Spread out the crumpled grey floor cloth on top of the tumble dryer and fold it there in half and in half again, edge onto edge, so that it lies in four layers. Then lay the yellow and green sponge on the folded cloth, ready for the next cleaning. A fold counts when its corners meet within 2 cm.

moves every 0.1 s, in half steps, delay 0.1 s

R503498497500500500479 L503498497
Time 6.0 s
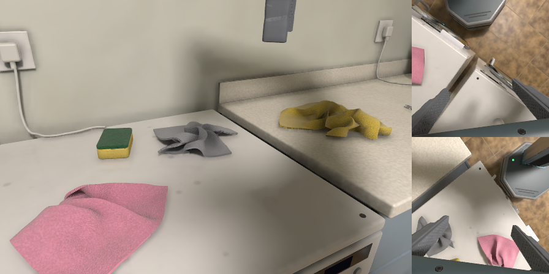C525 R526511342500600500470500405128e607459362 L425529260500600500470500405128e425473176

R496518516500506500500
R488552546500512500460
R480582571500520500500e496532513
R476596584501522501479
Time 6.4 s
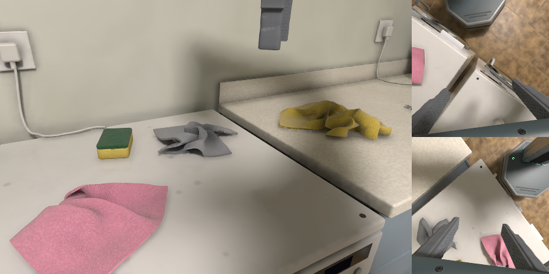C525 R525516347500600499466499406087e607461363 L425529260500600500470500405128e425473176

R476600587501524501500
R476600587503524500480
R478600589503526500500
R478600589503526500480 L500498497
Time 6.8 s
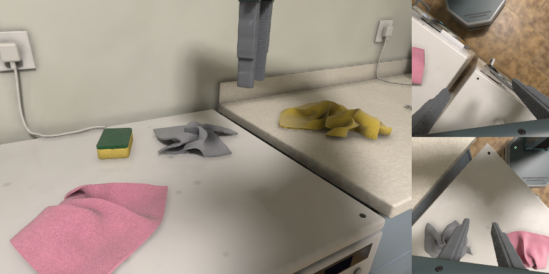C525 R521533362500600499453499412045e606465365 L425529260500600500470500405128e425473176

R476600590504524501500
R476600590504524501482
R475602589503524503500
R476600587501526501500
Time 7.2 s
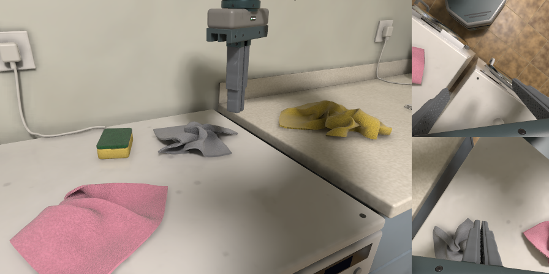C525 R517549375500600499442500418003e601472368 L425529260500600500470500405128e425473176

R481580570501520501500
R489548541503512500500
R496518516
hold
